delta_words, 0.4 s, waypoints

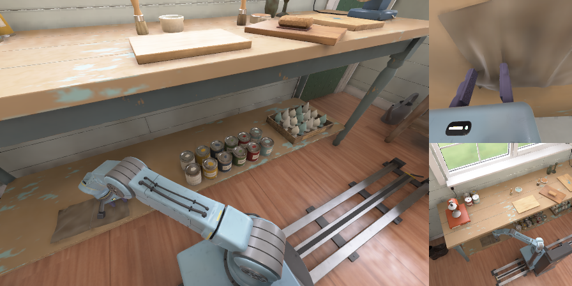R -503 786 361, 1 100 0, -90 1 -44, 43. Base. Camera 1015, 0 70 71, 100 0 0

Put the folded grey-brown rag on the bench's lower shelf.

R left 1 down 15 tipaway 0 B500500500
